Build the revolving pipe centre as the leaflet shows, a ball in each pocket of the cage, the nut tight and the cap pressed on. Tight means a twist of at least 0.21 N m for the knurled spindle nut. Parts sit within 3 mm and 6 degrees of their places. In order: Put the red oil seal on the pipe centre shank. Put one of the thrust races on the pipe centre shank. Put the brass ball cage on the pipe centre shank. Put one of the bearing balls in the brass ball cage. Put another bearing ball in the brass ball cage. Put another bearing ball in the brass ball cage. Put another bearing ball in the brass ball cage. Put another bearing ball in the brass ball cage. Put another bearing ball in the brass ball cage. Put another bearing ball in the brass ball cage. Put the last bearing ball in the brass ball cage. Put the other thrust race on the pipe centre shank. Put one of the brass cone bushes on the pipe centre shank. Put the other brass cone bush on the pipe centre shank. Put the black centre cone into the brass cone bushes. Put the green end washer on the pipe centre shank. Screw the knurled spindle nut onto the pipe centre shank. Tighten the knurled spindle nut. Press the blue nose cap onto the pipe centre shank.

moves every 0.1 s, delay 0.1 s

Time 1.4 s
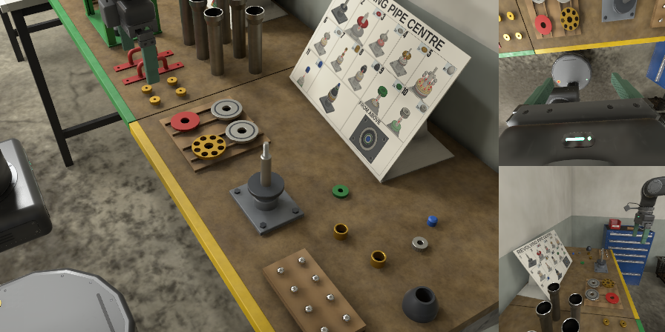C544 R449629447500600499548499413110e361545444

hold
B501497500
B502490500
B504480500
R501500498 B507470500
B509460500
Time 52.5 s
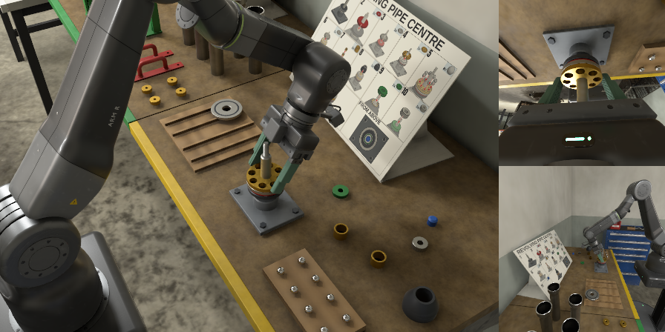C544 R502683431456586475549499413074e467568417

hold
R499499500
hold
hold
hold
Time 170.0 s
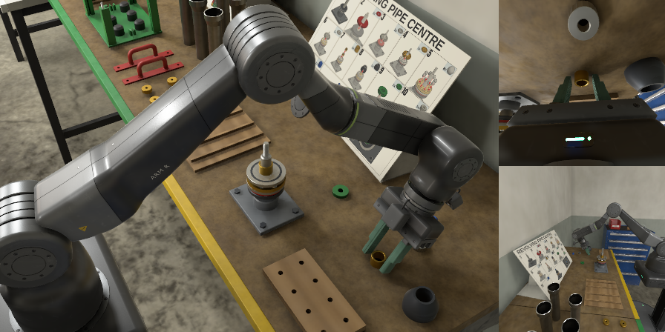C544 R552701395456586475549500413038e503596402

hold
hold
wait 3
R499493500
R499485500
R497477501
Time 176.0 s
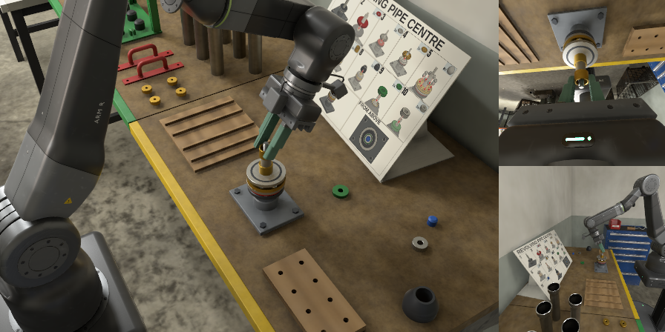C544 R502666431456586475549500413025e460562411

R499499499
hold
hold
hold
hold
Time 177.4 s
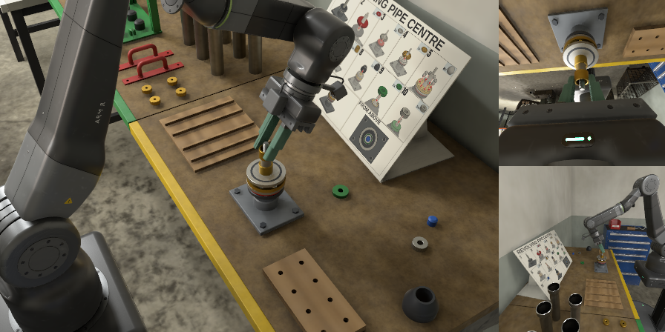C544 R502667431456586475549499413025e461562411

R500503499
R500503500
R500504500
R500504500
R500504500
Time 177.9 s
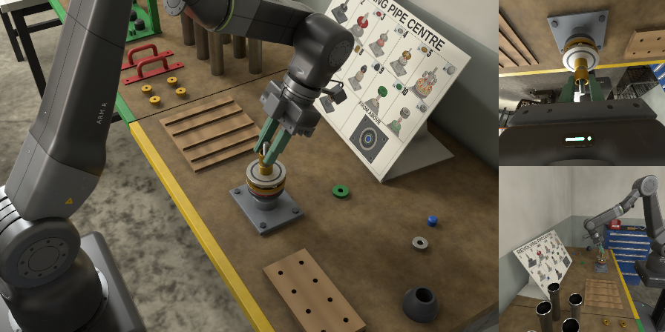C544 R502669431456586475549500413025e462563412

R500503499
R500503499
R500502500
R500501500
R500501500
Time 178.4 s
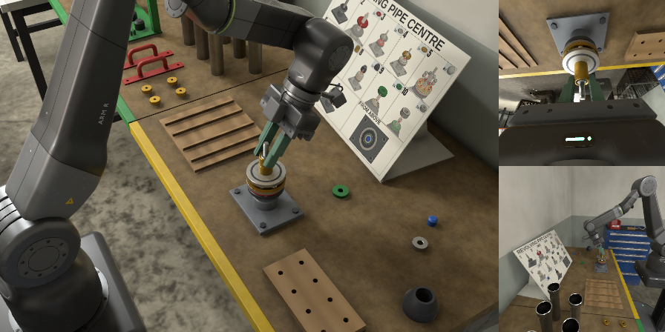C544 R502671431456586475549499413025e462564413

R500502500
hold
R500499500
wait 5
R500500500500500500514
R500500500500500500512
hold
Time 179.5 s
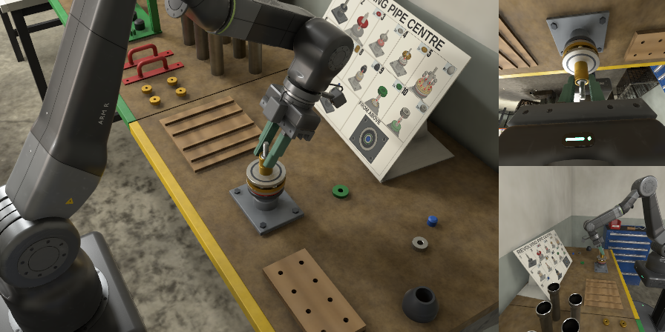C544 R502671431455586474549499413025e463564413

hold
hold
hold
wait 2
R504496502500500499504
R510492504500500499503
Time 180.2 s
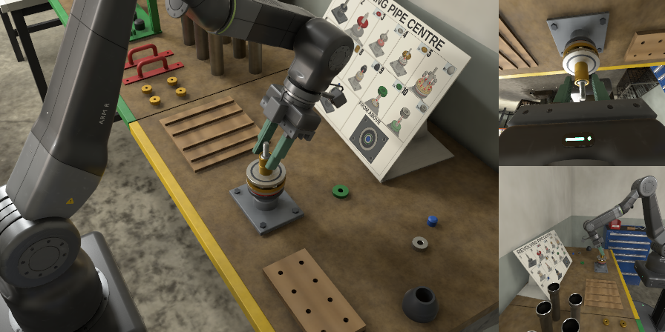C544 R503671432456586475549499413037e463564413

R516491507
R522491508500500500503
R525495503
R525499496500500500505
R524501488
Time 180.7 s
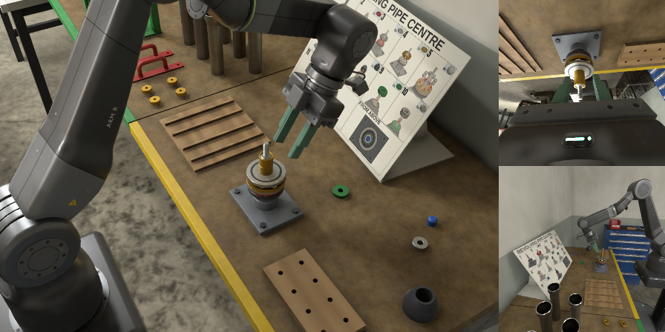C544 R515668434456586474549499413041e469569415

R523502483501500500508
R521502480
R519502478500500500505
R518502477
R518502478500500500503
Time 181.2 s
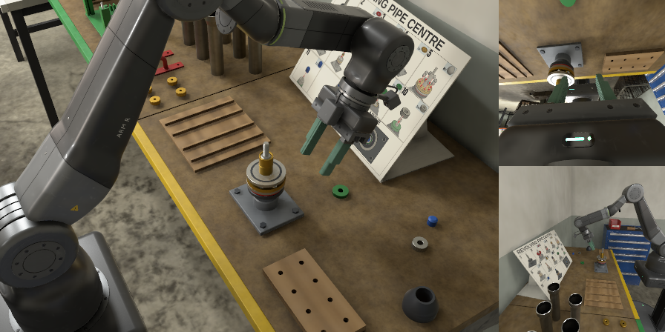C544 R527669424456586475549500413051e477572411

R517503477
R516504476
R516504476
R517503475500500499505
R517503476
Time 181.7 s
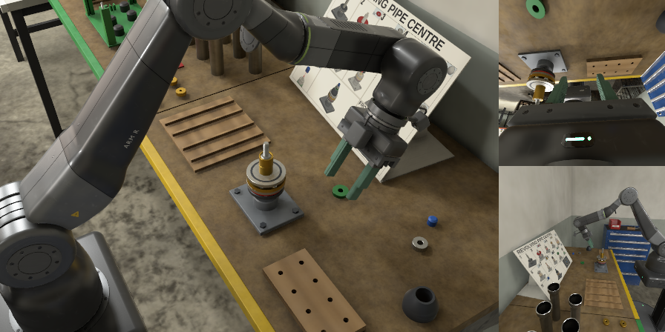C544 R536671412455586475549500413060e483575407

R516505477
R515505477
R516504476499500500505
R515505476
R515505476
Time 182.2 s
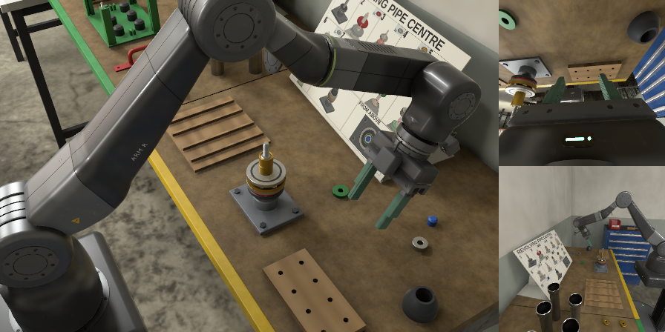C544 R546674399456586475548500413064e490580402

R515505476
R515505477500499499504
R515506477
R515507477500500500500
R515508477
